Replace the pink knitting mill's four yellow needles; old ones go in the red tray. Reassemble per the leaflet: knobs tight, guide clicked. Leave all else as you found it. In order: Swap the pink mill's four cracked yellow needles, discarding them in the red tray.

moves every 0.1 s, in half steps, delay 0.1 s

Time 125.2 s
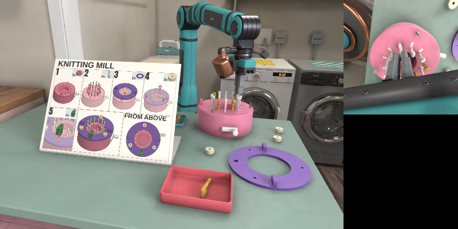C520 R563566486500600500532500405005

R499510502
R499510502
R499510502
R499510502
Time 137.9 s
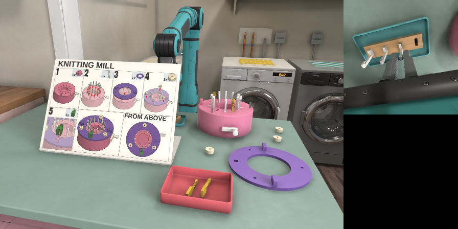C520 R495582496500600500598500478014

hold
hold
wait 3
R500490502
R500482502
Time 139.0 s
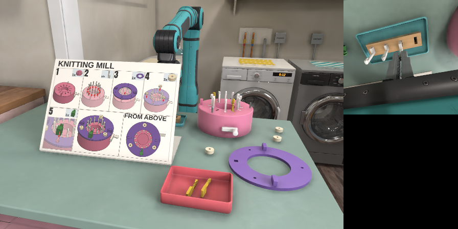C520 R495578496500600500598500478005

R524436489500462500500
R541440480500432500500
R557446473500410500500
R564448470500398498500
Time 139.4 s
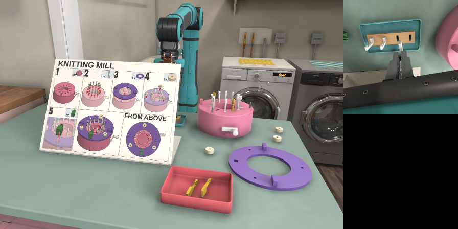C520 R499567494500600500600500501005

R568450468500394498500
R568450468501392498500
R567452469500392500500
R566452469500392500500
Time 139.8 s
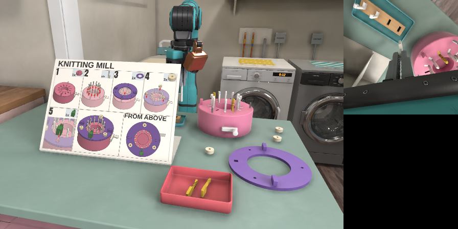C520 R511558488500600500578500563005

R567456471502392499500
R567460469502392499500
R569466469501390497500
R569470466500390498500
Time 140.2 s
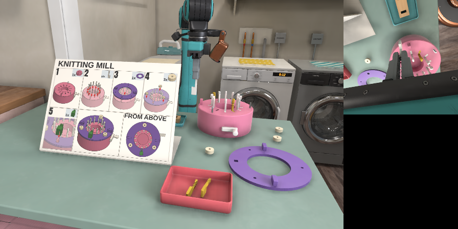C520 R522551482499600500528500596005

R568480467500392498500
R564490470500398500500
R554508474500412500500
R540526481500432500500
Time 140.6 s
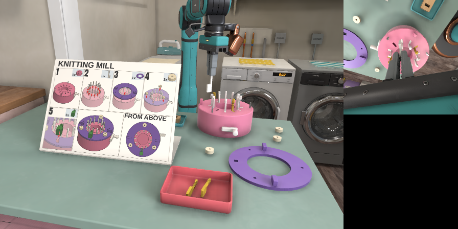C520 R535546476500600500459500591005

R524550491498458499500
R511566497499478499500
R504562502
R501542501
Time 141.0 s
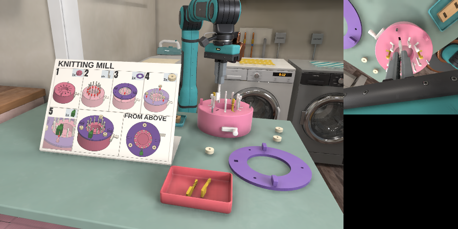C520 R542554473500600500426500567005

R500520503
R499506501
hold
hold
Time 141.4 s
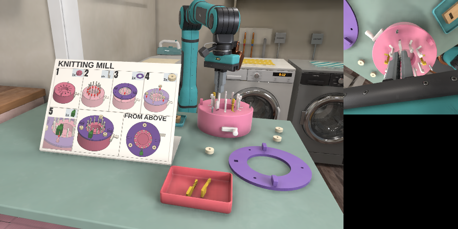C520 R542561472500600500425500566005

hold
R500498503
R501502504500498500500
R503504503
R503506503
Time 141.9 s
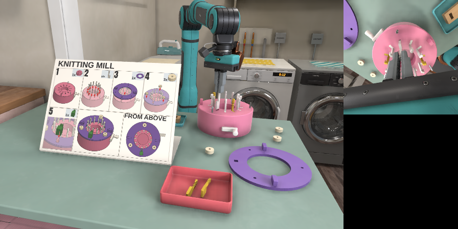C520 R542561473500600500425500566005

R500508503
R500510503
R498510501
R500510503
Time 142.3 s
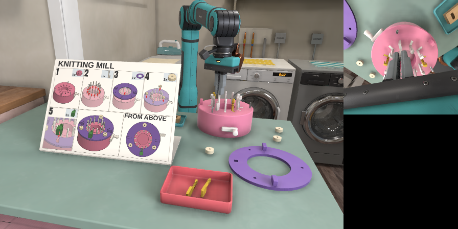C520 R543563473500600500425500566005

R500510503
R500508503
R500508503
R498508501
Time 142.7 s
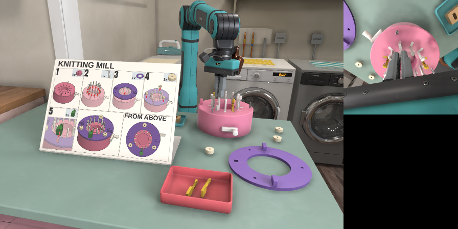C520 R543565473500600500425500566005

R498510501
R498510501
R500510503
R500510503
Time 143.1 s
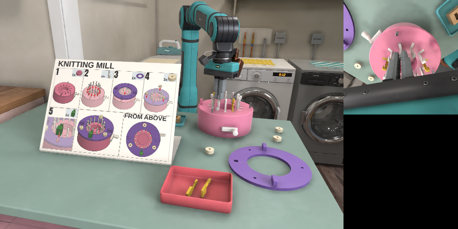C520 R542567472500600500425500566005

R500510503
R500510503
R500508503
R500504503
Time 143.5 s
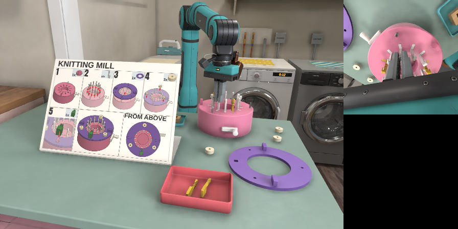C520 R543569473500600500425500566005

hold
hold
R500498503
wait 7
R500498503500500500514
R500498503500500500509
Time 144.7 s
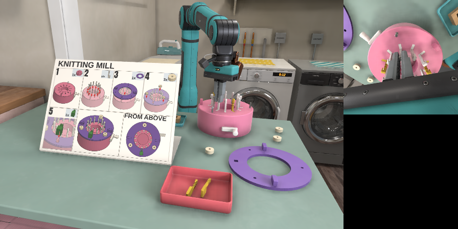C520 R543569473500600499425500566007

hold
hold
R498492501
R498478501
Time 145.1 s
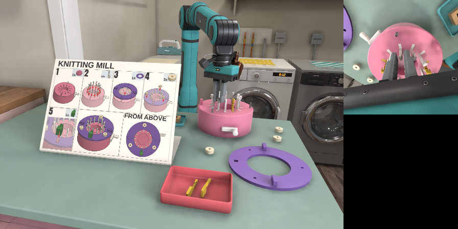C520 R543569473500600500425500566014

R498462504502504499500
R498450510502518499500
R497450518500538500500
R498466530500570500500
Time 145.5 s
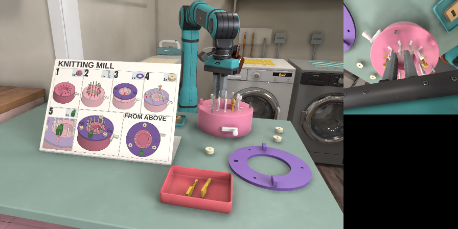C520 R542563473500600500429500571014

R497484541500596500500
R496496549500614500500
R495498551500620500500
R496498551500620500500
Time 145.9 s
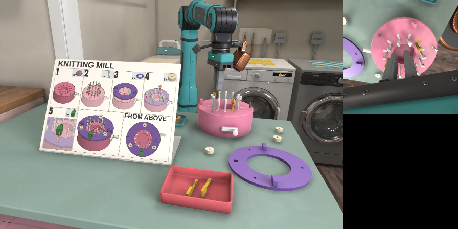C520 R542560479500600500474500596014

R495500548500614500500
R497498541500598500500
R496498535500578500500
R498502523500552500500
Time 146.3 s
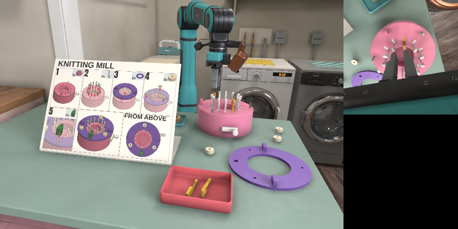C520 R541560488500600500550500587014

R498506516500532500500
hold
hold
hold
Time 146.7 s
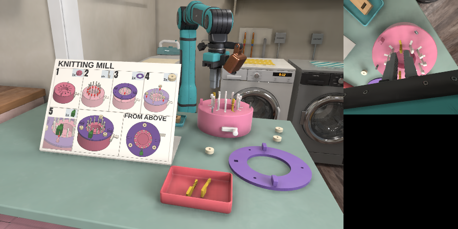C520 R541561491500600501566500575014

R499506501
R499516501
R500530503
R500536503
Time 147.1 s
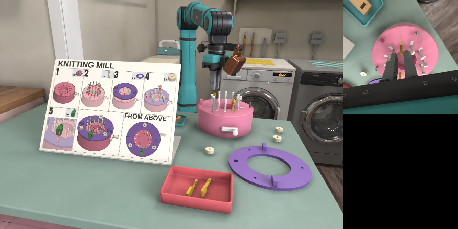C520 R541563491500600501566500575014

R500534503
R500524503
hold
hold
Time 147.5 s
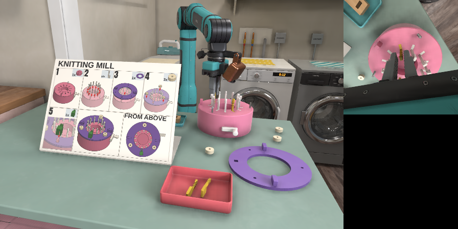C520 R541569491500600501566499575014

hold
R501498502498500501486
hold
hold
R498498501
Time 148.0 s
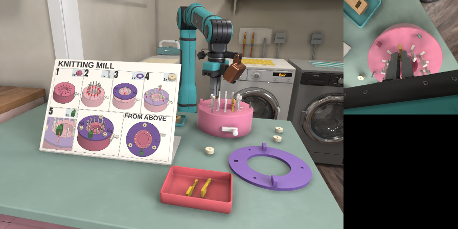C520 R541569491499600500566500575005

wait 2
R498486501
R498472501
R500458503
R500448503
